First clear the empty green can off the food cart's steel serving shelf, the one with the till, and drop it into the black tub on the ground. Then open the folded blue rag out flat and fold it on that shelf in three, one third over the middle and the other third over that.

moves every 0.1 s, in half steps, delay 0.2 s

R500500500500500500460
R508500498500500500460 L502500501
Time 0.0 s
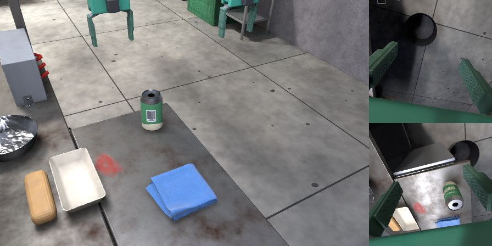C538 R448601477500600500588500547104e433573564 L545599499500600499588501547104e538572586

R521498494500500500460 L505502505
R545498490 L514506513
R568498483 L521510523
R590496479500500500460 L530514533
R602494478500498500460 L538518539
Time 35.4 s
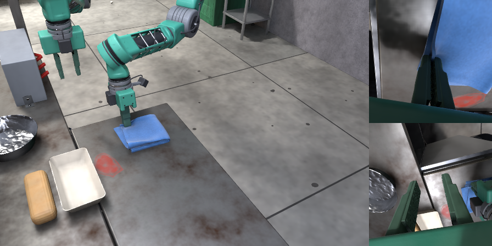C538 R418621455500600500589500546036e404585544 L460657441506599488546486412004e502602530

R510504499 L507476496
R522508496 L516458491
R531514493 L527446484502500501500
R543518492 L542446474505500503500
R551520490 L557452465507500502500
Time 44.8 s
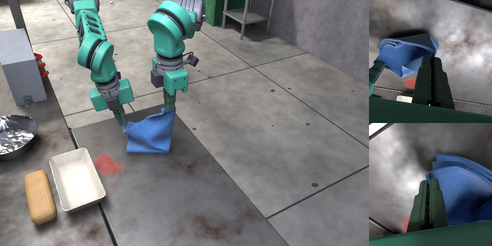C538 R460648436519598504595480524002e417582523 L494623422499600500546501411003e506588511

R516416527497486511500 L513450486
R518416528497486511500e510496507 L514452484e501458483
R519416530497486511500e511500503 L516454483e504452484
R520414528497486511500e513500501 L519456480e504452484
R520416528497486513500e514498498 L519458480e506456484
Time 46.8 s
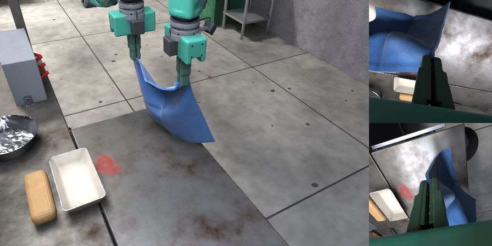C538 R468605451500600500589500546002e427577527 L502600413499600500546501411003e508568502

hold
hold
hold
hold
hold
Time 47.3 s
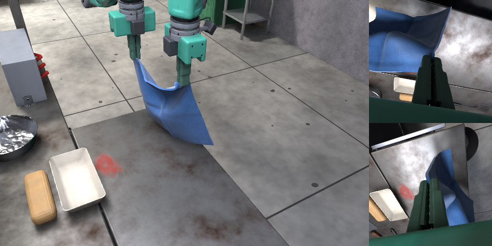C538 R468605451500600500589500546002e427577527 L502600413499600500546501411003e508568502

hold
hold
hold
Le501490502
hold
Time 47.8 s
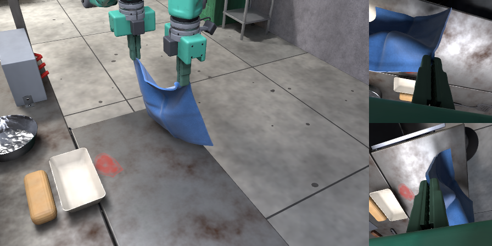C538 R468605451500600500589500546002e427577527 L502600413499600500546501411003e508568502

R500498500499500498500e500502500 L502498499e502484506
R507496502498500494500 L509496502e504486505
R517488508497500490500 L520488505e506488507
R533480514495498483500e496510514 L539480512e505496503
R549474518491498474500e493514521 L554474516e516482514
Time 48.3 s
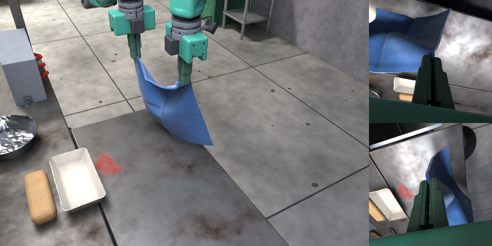C538 R470604451504600499589497546002e426579528 L504599414499600500546501411003e509565503

R565468523489500468500e496524522 L566476519e521476521
R575470529490500465500e500528521 L568486520e520482519
R579472530491500469500e499520513 L561508518e517500516
R580478532493500475500e512518520 L543530511
R575490537e519514517 L521546502e505514505
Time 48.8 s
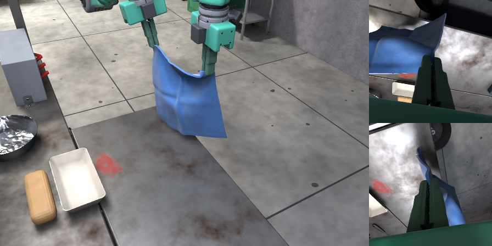C538 R487596457530595491585478547002e426584533 L520595418499600500546501411003e514562508

R565508538498500494500e513504509 L499554496e499528502
R542530525 L480554487
R515554510 L464556481
R493564496 L451552474
R475564484 L448546471
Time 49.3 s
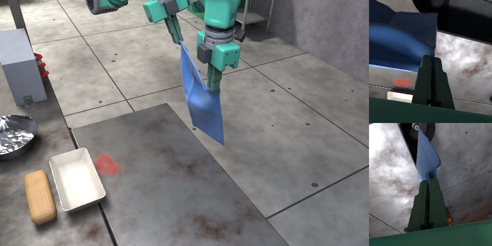C538 R501601465536593489584473548002e429587538 L519609417499600501546501411003e513569507

R454560476501500502500 L444548470
R438556470502500508500 L444548470
R431556469507500517500 L443550468
R431556469509500526500 L446550470
R436550470509500533500 L448548471498500501500
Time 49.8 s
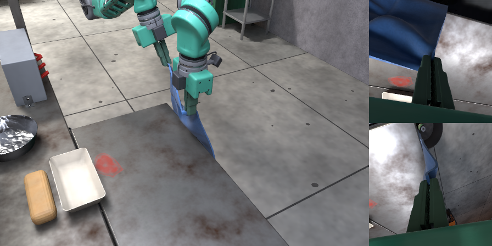C538 R488617458530595491585477547002e423592539 L504622409499600501546501411003e509574501

R434550473510500535500 L449546473496500501500
R432550473509500531500 L449544473494500502500
R432552473506500523500 L448542471494500502500
R438550472504500515500 L450540470494500502500
R444548470 L450542470492500502500
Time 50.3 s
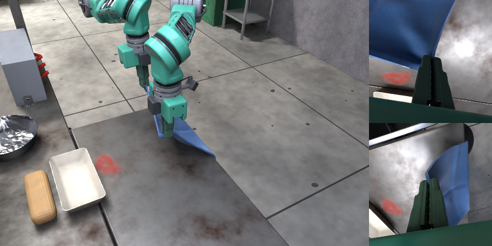C538 R471631451504600499589496546002e424587533 L490635401499600498546499411003e504577495

R445546468499500504500 L453542472493500504500
R443550468 L451542474493500504500
R444550470 L452540470492500502500
R444548472 L451540472494500502500
R447544473 L456532477496500501500
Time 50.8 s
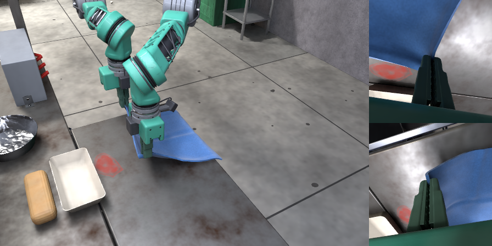C538 R455644443500600501589500546002e419588530 L477646394497600493546495411003e499577490

R452540476 L460528482496500501500
R456534477 L464526483e481478478
R456528477 L466524483
R458526476 L467522480
R461524478 L468522482
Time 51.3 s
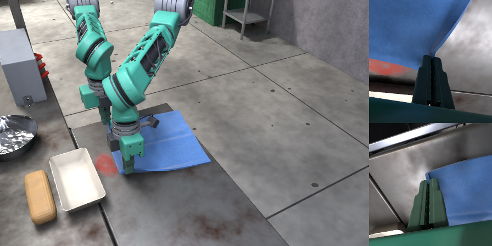C538 R442655436500600500589500546002e415588527 L466654389496600491546493411003e493572483

R470520483 L473518487
R478514488 L481512491
R490506493 L491506496
hold
hold
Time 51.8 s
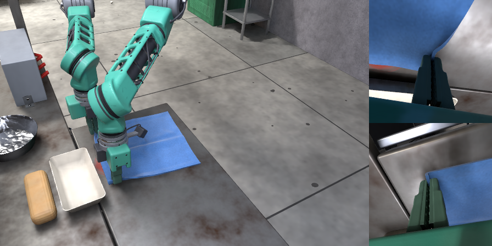C538 R435659432500600500589500546002e412587524 L460658385496599490546493411003e489566477

hold
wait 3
L502500501
hold
hold
hold
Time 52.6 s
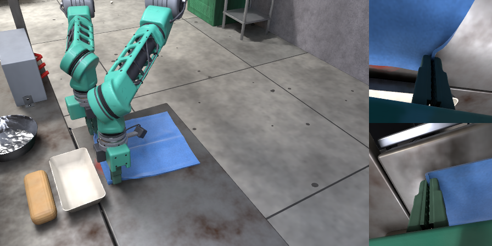C538 R435659432500600500589500546002e412587524 L461658386496599490546493411003e490567477

R500500500500500500538 L498500499498500501537
hold
hold
hold
hold
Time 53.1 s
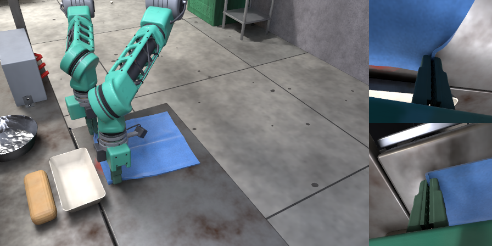C538 R435659432500600500589500546004e412587524 L460658386496599490546493411004e490568478

hold
hold
hold
R499504504 L502510508
hold
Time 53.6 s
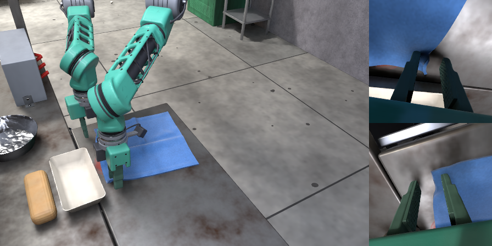C538 R435658432500600500589500546040e412586524 L460657384496599489546492411040e490567477

hold
R499502504 L502510508
R499500504 L502506508
R501496504 L502502508
R501492502 L502496506
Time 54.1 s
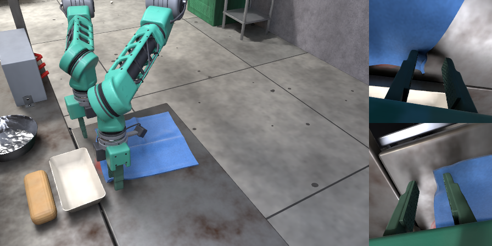C538 R435658432500600500589500546040e412587524 L460657385496599489546492411040e490567478

R501490502 L501486502
R500490500 L499476498
R502488499 L506460500500506500500
R502482499 L518448505501518498500
R502474501 L530452510501528498500
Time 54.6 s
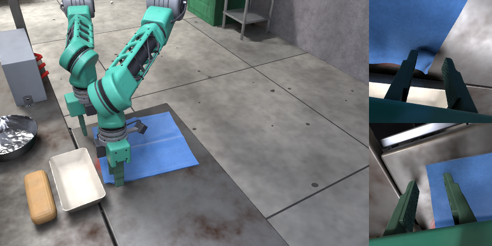C538 R435656432500600500589500546040e412587524 L461653385496599490545493411040e491569480

R502468501 L537472513501534498500
R512464507 L542488515503536497500
R523466516 L541494513503536497500
R535474521500502500500 L539494512501538498500
R540482524 L537498514501538498500
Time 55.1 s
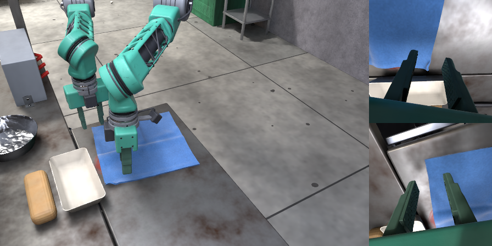C538 R437648433500600500589500546040e413587525 L470644388496600492519493402040e496571484

R543490527 L537496513501536498500
R545492527500502500500 L536496511501536498500
R545496527 L536494509501538498500
R545494527502502499500 L536496511503538497500
R542494525502504499500 L536496511501538498500e514492506
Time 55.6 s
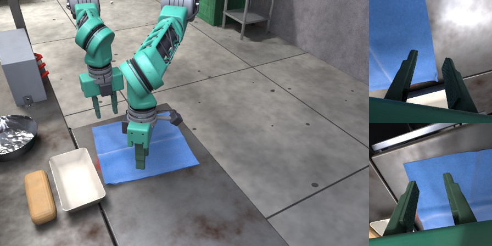C538 R448644440500600500589500545040e417589530 L480643391495600495485494401040e500572487

R542494525 L536494511501536498500
R543496527500502500500 L537494513501536498500
R545494529 L539496512501538498500
R547490528500502500500 L537494513501538498500
R545492527 L537494513501536498500
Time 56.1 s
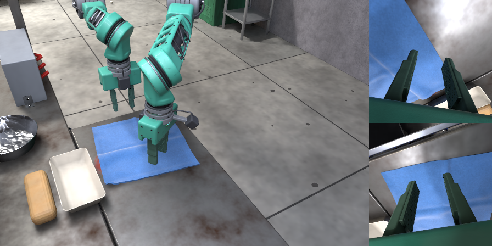C538 R460643447500600500591500542040e421589533 L490642394496600498452496413040e504571490

R543496527500502500500 L537496513501536496500
R543494527500502500500 L537496513501538498500
R538494525500502500500 L539496512501538498500
R533494522 L542494509501538498500
R526496518500502500500 L540494510501534498500e512504507
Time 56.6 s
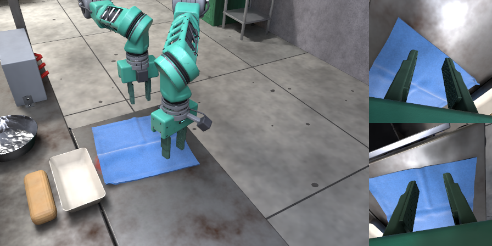C538 R472641455500600500591500541040e425589536 L500640397498600500424498435040e507571492

R522498512 L536494511501532498500e510506507
R515498508 L527496509501526498500e508504506
R507496504 L518500505501516498500
R503498503 L509500502502508499500
L502500501
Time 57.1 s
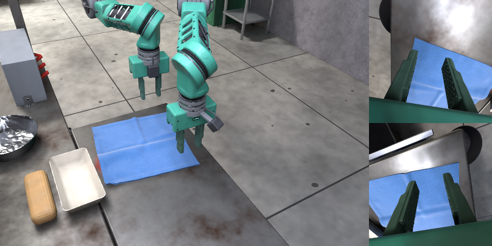C538 R478640458500600500592500540040e426589537 L509639399500600501409500459040e510571494

hold
hold
hold
hold
hold
Le499518504
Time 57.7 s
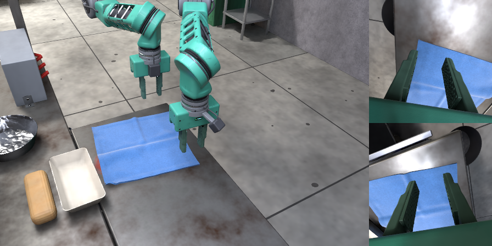C538 R478640458500600500592500540040e427589537 L510639400500600502408501461040e510571494

Le499532504
Le499540504
Re500498500 Le501544502
hold
hold
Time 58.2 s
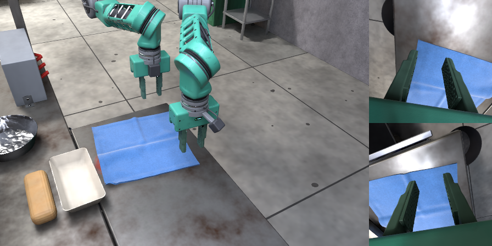C538 R478640458500600500592500540040e426589537 L510639399500600501408501461040e510577494

hold
R508506498 L503508503
R518516497500502500500 L505518511500502500500
R536528496 L510534522
R550538494500502500500 L512544530500502500500
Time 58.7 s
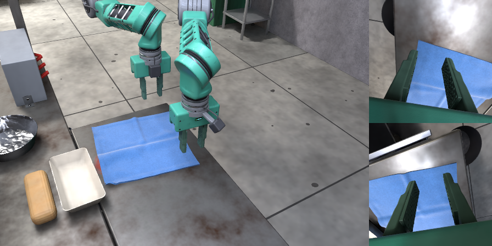C538 R480641458500600500592500539040e427589536 L510641400500600501408501461040e510580495

R555542495499502498500 L514550527
R547544497499502498500 L510546520500502500500
R532542497 L505542511
R518540497 L504538507
R508534498 L501530504
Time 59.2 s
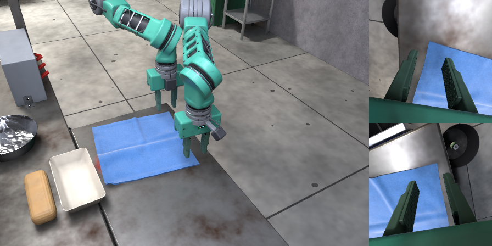C538 R491652457500600500593500538040e434584532 L513653406500600501407501463040e511586501

R502526499 L501522502
R500514500 L500512500
R499504498500502500500
R499500498
R500500500 L500504500
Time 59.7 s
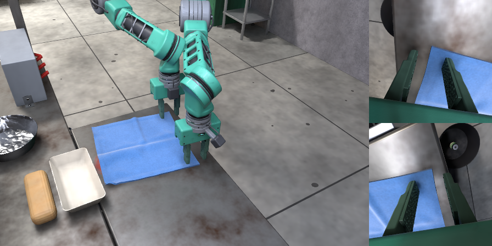C538 R492658457500600500593500537040e435583531 L513657407500600501407501463040e511587501

hold
R500500500500500500460 L501504502500500500460
R500502500 L501506502
R500500500 L500500500
hold
hold
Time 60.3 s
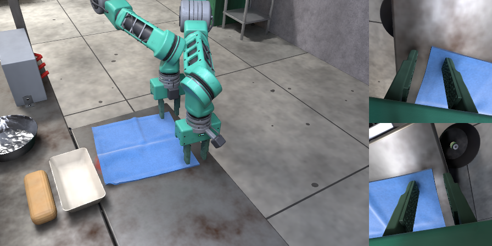C538 R492658457500600500593500537040e435583531 L513657406500600501407500463040e511587501

hold
hold
hold
hold
R500500500500500500540 L500500500500500500540
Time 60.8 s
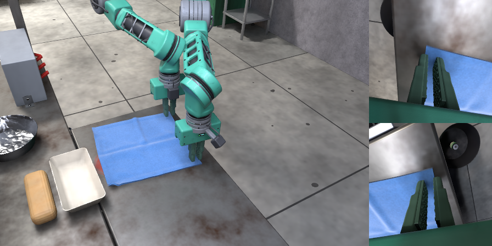C538 R492658457500600500593500537003e435583531 L513657406500600501407501463002e511587501

R500498500 L500498500
R500494500498500499500 L498496501502500501500
R499490498493500498500 L498492501505500503500
R497490497491500496500 L498488501507500504500
R499488496488500495500 L501486502512500505500
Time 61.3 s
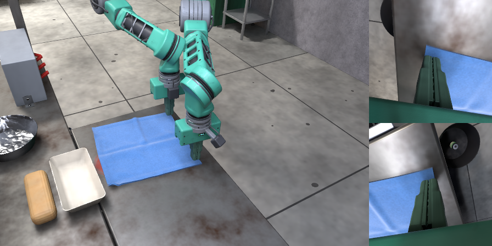C538 R492657457501600499593500537005e434585533 L513657407499600502407500463004e511586500

R499486498486500496500 L501484502514500504500
R504490499486500494500 L504488501514500506500
R505496503486500494500 L507494504514500506500
R505502505488500495500 L508498506514500504500
R505508503491500496500 L508504506509500504500
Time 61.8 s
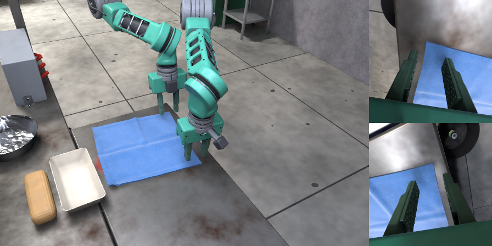C538 R492654456506599487593500537040e430592539 L513654407495599513407500463040e513580492

R504514501493500498500 L505510503505500503500
R502518501 L501516502502500501500
R500516500 L498514499
R499510498 L499512498
hold
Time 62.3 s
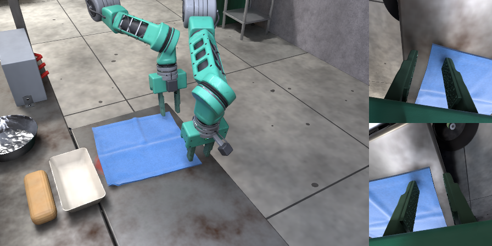C538 R493657456508598481593500537040e429594542 L514656408492598520407500463040e514579489

hold
R499502502 L501502502
hold
R500502500500500500460 L500502500500500500460
R500504500 L500504500
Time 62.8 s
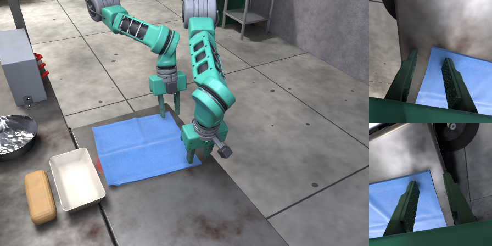C538 R493658456508598481593500537040e429594542 L514657408492598519407500463040e514579489

R499506498 L499506502
R500508500 L499508504
R502508499 L500510506
R502508501 L500510506
R502508501 L499510504
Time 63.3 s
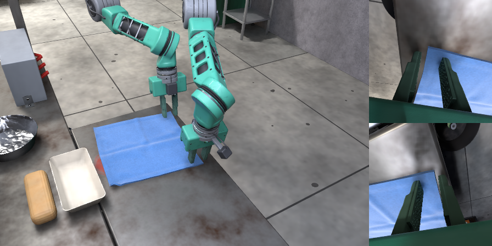C538 R493659456507598481593500537018e429594542 L514658408492598519407500463021e514579490

R500506500
hold
hold
hold
hold
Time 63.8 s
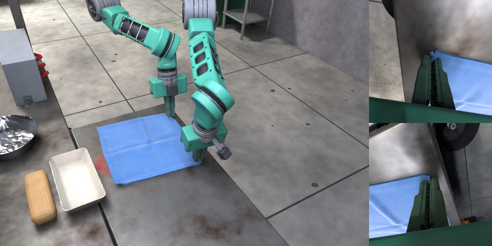C538 R494660456508598481593500537002e429594542 L514659408492598519407500463004e514580490

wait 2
R494492500 L496492499
R487480497502500499500 L487478497
R472462489502500501500 L472460489498500499500
R457450481505500503500 L457448481495500497500
R444454476507500504500 L445454476493500496500
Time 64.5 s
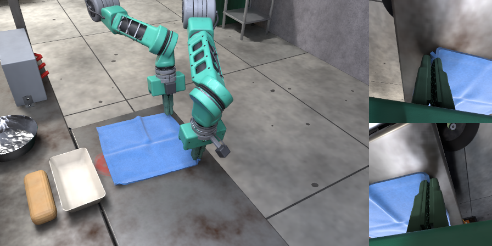C538 R491656455508598482593500537002e428594542 L512654407493598519407500463003e513579490

R435468475509500504500 L436470472491500496500
R429490476512500505500 L434490471489500497500
R430510474514500506500 L433508469488500495500
R439530476514500506500 L442530471486500494500
R448542477514500506500 L449544475484500494500
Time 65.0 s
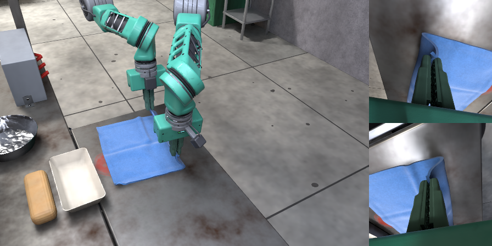C538 R474650449504600491593499537002e424592536 L495648400497599510407501463003e506578488

R464542489512500505500 L467544484486500496500
R479530493507500504500 L481532491491500496500
R491514498 L493516496
L498506499498500501500
hold
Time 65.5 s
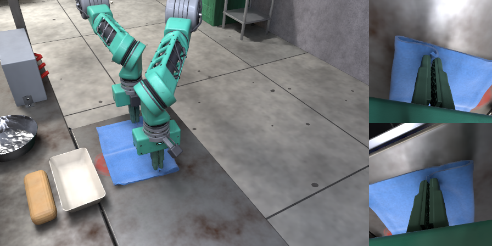C538 R465658446500600500593500537002e423588530 L487657396501600501407501463003e501581489

hold
hold
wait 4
R500502500500500500538 L500502500500500500536
hold
R500500500 L500500500
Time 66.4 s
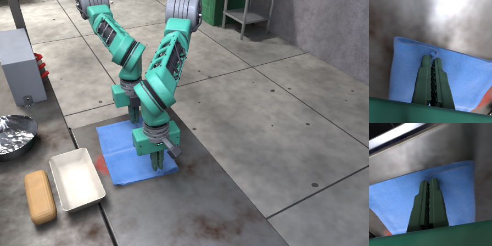C538 R465658446500600500593500537002e423588530 L487657396500600501407500463003e502581489

hold
hold
hold
hold
hold
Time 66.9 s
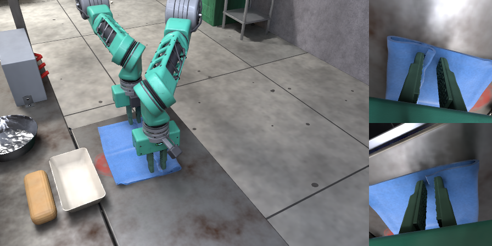C538 R465658445500600500593500537023e423588530 L487657396500600501407500463031e502581489

hold
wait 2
R501500502 L501502504
R501496502 L501498504
R499492502 L501494502
R499488502 L500488500
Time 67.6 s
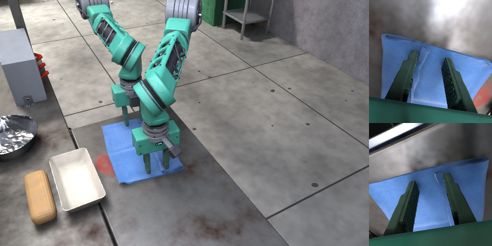C538 R465657445500600500593500537040e423588530 L487656396500600501407500463039e502581489

R500482500 L500480500
R498468499 L497468497
R487448497 L487448489
R465442493 L469440478
R437452491 L447450461
